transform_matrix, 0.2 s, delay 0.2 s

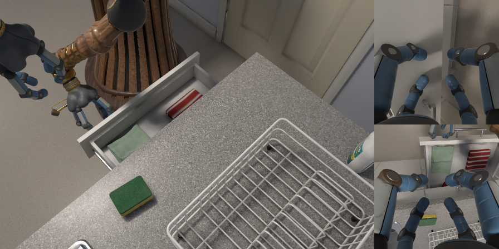R 702 -78 470, -6 22 -97, 2 97 22, 50, tips 0 -35 179, 35 0 179, 0 35 179, -35 0 179. L 590 -41 20, 51 50 -70, 14 -85 -50, 58, tips 0 40 179, 38 1 178, -2 -38 178, -40 0 179. Camera 1208 285 1155, -49 0 -87, -2 100 1
right matrix: -0.998 0.016 -0.063 0.702 0.001 0.974 0.224 -0.078 0.065 0.224 -0.972 0.470; gripper: 0.050; thumb: 0.000 -0.035 0.179; index: 0.035 0.000 0.179; middle: 0.000 0.035 0.179; ring: -0.035 0.000 0.179
left matrix: 0.852 0.139 0.505 0.590 -0.156 -0.853 0.498 -0.041 0.500 -0.503 -0.705 0.020; gripper: 0.058; thumb: 0.000 0.040 0.179; index: 0.038 0.001 0.178; middle: -0.002 -0.038 0.178; ring: -0.040 0.000 0.179

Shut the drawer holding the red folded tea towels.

right matrix: -0.998 0.016 -0.063 0.703 0.001 0.975 0.223 -0.077 0.065 0.222 -0.973 0.470; index: 0.034 0.000 0.179
left matrix: 0.852 0.141 0.504 0.641 -0.155 -0.852 0.500 0.010 0.500 -0.504 -0.704 0.019; gripper: 0.061; index: 0.041 0.000 0.180; middle: 0.001 -0.041 0.180
